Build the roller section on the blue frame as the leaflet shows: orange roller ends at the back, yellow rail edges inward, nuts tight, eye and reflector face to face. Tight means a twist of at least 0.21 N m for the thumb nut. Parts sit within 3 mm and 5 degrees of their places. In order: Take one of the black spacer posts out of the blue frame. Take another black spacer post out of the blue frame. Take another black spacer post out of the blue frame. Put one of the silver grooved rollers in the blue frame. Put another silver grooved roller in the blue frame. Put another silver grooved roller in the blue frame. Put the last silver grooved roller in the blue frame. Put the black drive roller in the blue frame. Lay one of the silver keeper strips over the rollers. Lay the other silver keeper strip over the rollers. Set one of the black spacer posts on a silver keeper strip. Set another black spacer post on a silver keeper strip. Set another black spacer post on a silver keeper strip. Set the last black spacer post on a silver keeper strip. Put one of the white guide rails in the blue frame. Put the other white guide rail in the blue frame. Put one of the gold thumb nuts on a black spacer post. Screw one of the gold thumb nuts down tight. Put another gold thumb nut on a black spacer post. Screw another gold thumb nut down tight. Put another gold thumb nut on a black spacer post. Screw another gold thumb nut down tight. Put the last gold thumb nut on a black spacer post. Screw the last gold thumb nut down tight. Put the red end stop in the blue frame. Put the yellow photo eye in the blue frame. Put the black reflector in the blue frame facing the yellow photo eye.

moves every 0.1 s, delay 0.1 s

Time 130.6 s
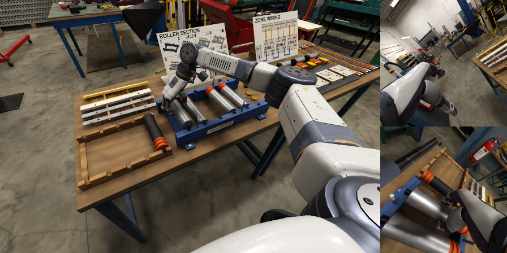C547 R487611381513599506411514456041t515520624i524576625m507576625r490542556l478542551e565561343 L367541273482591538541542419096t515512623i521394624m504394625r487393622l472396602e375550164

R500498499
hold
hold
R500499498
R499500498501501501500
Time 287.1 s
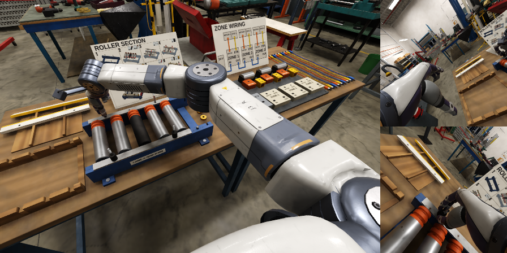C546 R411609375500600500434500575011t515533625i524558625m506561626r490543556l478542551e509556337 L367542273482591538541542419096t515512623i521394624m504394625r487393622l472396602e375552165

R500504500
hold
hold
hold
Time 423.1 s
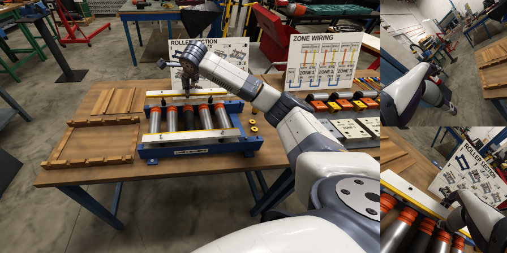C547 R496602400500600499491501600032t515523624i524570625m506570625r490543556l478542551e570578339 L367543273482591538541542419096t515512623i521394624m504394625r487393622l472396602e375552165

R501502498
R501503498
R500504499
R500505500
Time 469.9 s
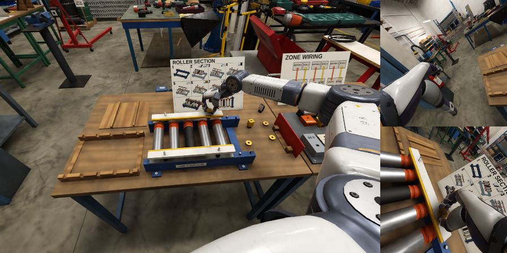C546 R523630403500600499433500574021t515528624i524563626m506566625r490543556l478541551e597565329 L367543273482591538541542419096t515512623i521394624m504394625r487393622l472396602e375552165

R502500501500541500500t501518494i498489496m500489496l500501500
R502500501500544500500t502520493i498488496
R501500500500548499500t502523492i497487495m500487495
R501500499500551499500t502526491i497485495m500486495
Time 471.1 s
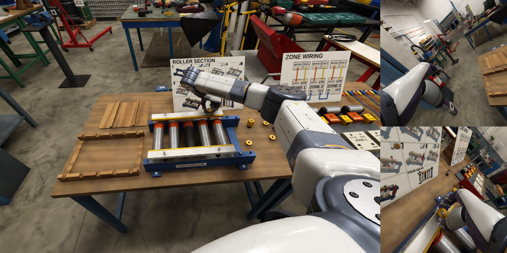C547 R524630403499600500596501529021t516527624i524563625m506565625r490543556l478542551e565573341 L367542273482591538541542419096t515512623i521394624m504394625r487393622l472396602e375552164

R501499498500528499500t501527490
R500499498499520500500
R500498498499511500500
hold
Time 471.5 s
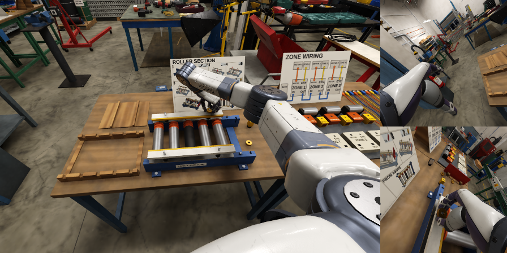C547 R524630403500600500600500493021t516528624i525563625m506565625r490543556l478542551e553574343 L367542273482591538541542419096t515512623i521394624m504394625r487393622l472396602e375552164

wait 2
Rt500514496i498493498m500493498
Rt500499500i500499500m500499500
Rt500498500i500502500m500502500
R500499498t500496500i500504500m500504500
Rt499493500i500510500m500509500r500499502l500499501
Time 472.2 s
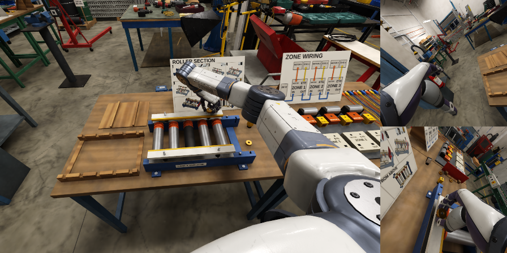C547 R524630403500600500600500491025t516525624i525564626m506565626r490543556l478542551e552574343 L367542273482591538541542419096t515512623i521394624m504394625r487393622l472396602e375552165

Ri499510500m500507500r500497503l501498505
Rt499497500i499506500r500498506l500499503
Rr500499504l501498505
Ri499499500r500500503l500500503
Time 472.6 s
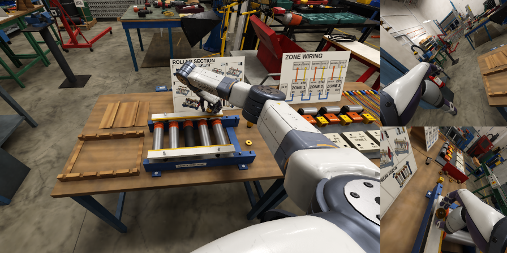C546 R524629403500600500600500491040t515519624i525574626m506573626r490540559l478541554e552575343 L367542273482591538541542419096t515512623i521394624m504394625r487393622l472396602e375552165

Rr500500502
Rr500500502l500500502
Rr500500502
Rr500500502
R500500500500499500500r500500502l501500501
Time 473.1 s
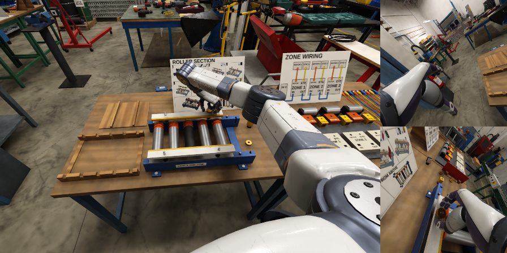C546 R524630403500600500600500491039t515519624i524573626m506574626r490540564l478540558e552575343 L367542273482591538541542419096t515512623i521394624m504394625r487393622l472396602e375552165

R500500500500493500500r500500502
R501500500500485500500
R501500501500475500500l500499501
R500500501500467501500e532494497
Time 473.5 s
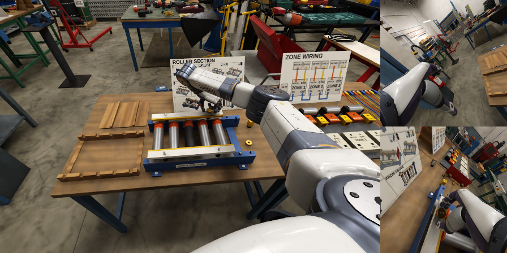C546 R524630403500600500600500505039t515519624i524573626m506574626r490540566l479540559e555575343 L367542273482591538541542419096t515512623i521394624m504394625r487393622l472396602e375552165

R500500500500457501500
R500500500500451500500
R500500500500447500500
R500500500500446500500e548489485
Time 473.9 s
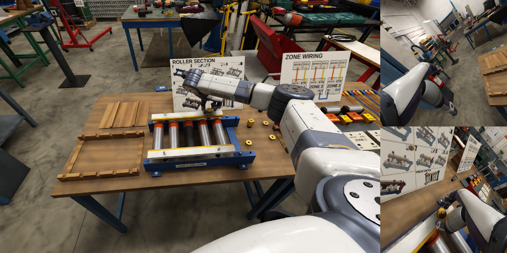C546 R523630403500600500580500561039t515519624i524573626m506574626r490540566l479539560e569572341 L367542273482591538541542419096t515512623i521394624m504394625r487393622l472396602e375552165

R500499500500447501500
R500499500500446501500
R501500500500446501500
R501499500501446501500e534489482
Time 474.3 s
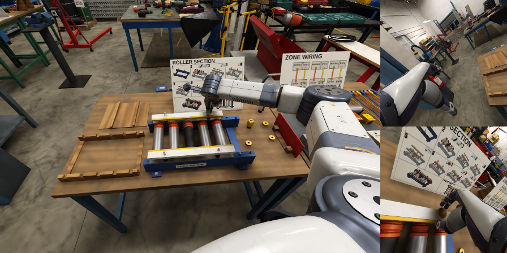C546 R523630403501600499518501598039t515519624i524573626m506574626r490540566l479539560e586569335 L367543273482591538541542419096t515512623i521394624m504394625r487393622l472396602e375552164

R500499500501450501500
R500499501500454501500e516488492
R500500501500458501500
R501499502500461502500
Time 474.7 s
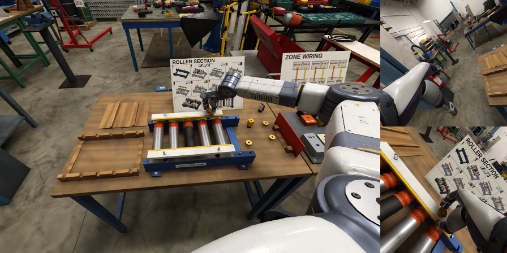C546 R523629402501600500452501588039t515519624i524573626m506574626r490540566l479539560e596564330 L367542273482591538541542419096t515512623i521394624m504394625r487393622l472396602e375552165

R501499502500463501500
R501500502500463501500
R500500501500461501500
R499500500500461500500
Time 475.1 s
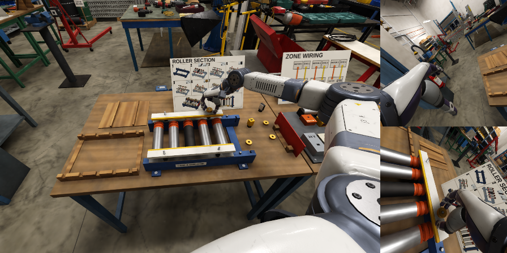C546 R524629403500600500415500553039t515519624i524573626m506574626r490540566l479539560e596564330 L367541273482591538541542419096t515512623i521394624m504394625r487393622l472396602e374552165

R499500501500462500500
R499501500500465500500
R500501500500472501500
R500500500500479500500
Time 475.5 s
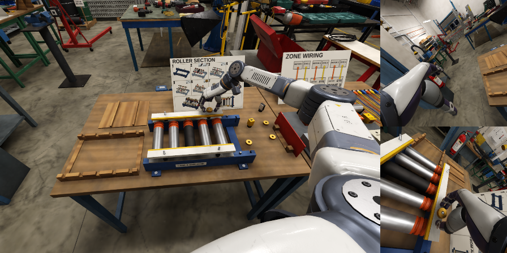C547 R524629403500600500400500506039t515519624i524573626m506574626r490540566l479539560e588568334 L367541273482591538541542419096t515512623i521394624m504394625r487393622l472396602e375552165

R501500500500488500500
hold
hold
hold
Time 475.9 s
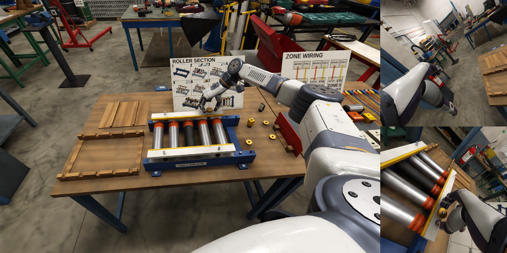C547 R524629403499600500400499491039t515519624i524573626m506574626r490540566l479539560e583570337 L367542273482591538541542419096t515512623i521394624m504394625r487393622l472396602e375552165

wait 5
Rt500505500i500494500m500495500
hold
Ri500494500m500495500
Rt500504500i500494500m500494500
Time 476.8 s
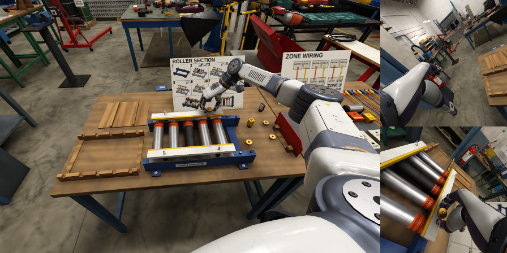C546 R524629403500600500400500491030t515523624i524568626m506569626r490540566l479539560e583570337 L367541273482591538541542419096t515512623i521394624m504394625r487393622l472396602e375552165

Rt500504500i500494500m500495500
Ri500499500m500499500
Ri500497499m500497499
Rt501513497i499492498m500492497r500500498l500501498
Rt502523493i498486496m500487495r500500497l501500497
R500500500t502527490i498484495m500485494
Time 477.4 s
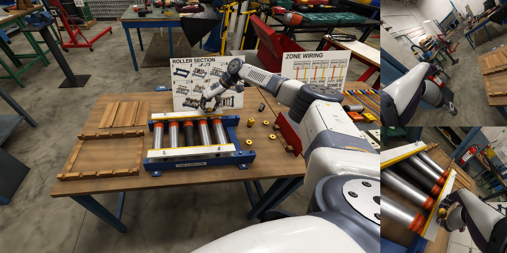C546 R524629403500600500400500491025t515526625i524565626m506567626r490540566l479539560e583570337 L367541273482591538541542419096t515512623i521394624m504394625r487393622l472396602e375552165

Rr500500497l501501497
Rt502527490i497484495m499485494r500500497l501500497
hold
Rr500500497l500500498
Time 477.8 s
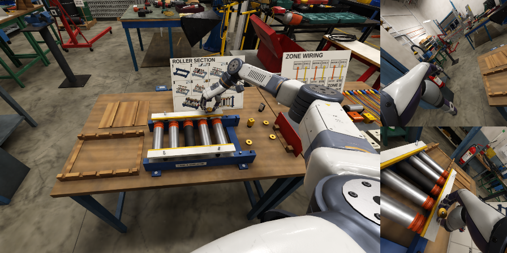C546 R524629403500600500400500491021t516528624i525563626m506565626r490540562l479540555e583570337 L367541273482591538541542419096t515512623i521394624m504394625r487393622l472396602e375552165

Rt502521493i498488496m500488495l500500498
R500500501500501500500t502519494i498489496m501489496r500501497l500500498
R500500501500507500500l500501498
R500499501500515499500m500489496
R500499501500525499500t502522493i498488496r499501499
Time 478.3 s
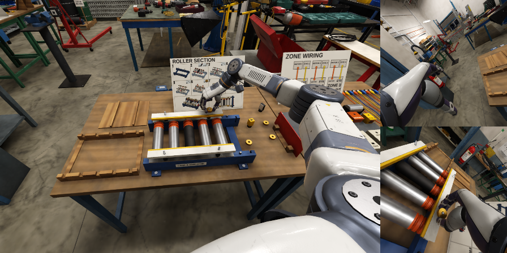C546 R523629403500600500400500492022t515527624i524563626m506565626r491540558l479539553e583570336 L367541273482591538541542419096t515512623i521394624m504394625r487393622l472396602e375552165

R501499501500532500500m499488495r499501499l500501499
R501499501500536501500t502524492i498487496m499487495
R502499501500539500500t502527491i497485495m499486494r500501499
R502499501501540500500t502528490m499485494r500502499e518485491
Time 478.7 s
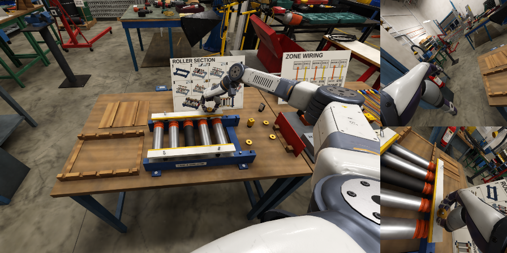C546 R523629403500600499406500533022t516527624i525563626m506565626r490541557l478541551e592568332 L367541273482591538541542419096t515512623i521394624m504394625r487393622l472396602e375552165

R502499501501539500500
R501500500500538500500i497484495
R501500500500538500500
R501500500500541500500
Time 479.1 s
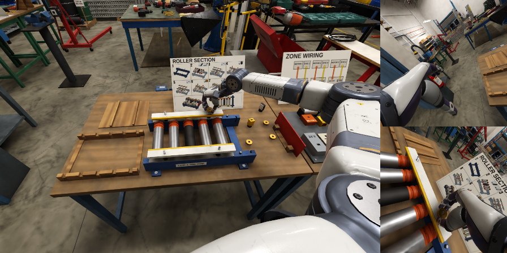C546 R523629403500600500436500576021t516528624i524564626m505565626r490543556l478541551e598563329 L367541273482591538541542419096t515512623i521394624m504394625r487393622l472396602e375552166

R502501500500543500500
R502501500500547500500
R501501500500551499500
R501500500500554499500
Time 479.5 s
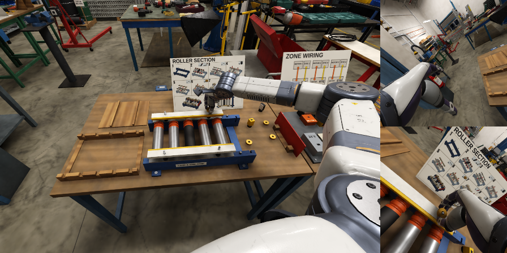C546 R523629403499600500487500599021t516528624i524564626m505565626r490543556l478541551e594565331 L367541273482591538541542419096t515512623i521394624m504394625r487393622l472396602e375552166

R501500500499555499500
R501500500499554500500
R501500499500554500500e453508517
R501500499500554499500
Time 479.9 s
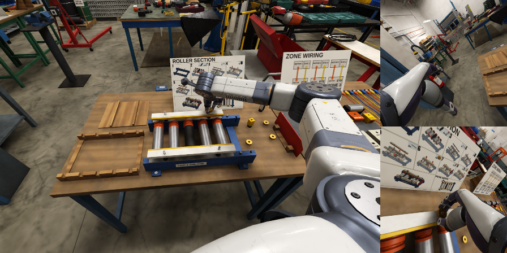C547 R523629403499600500558501582021t515528624i524563626m505564626r490543556l478541551e580569338 L367541273482591538541542419096t515512623i521394624m504394625r487393622l472396602e375552165

R501500499499552499500
R501500499499547500500
R501500499500539500500
R500500499500530499500
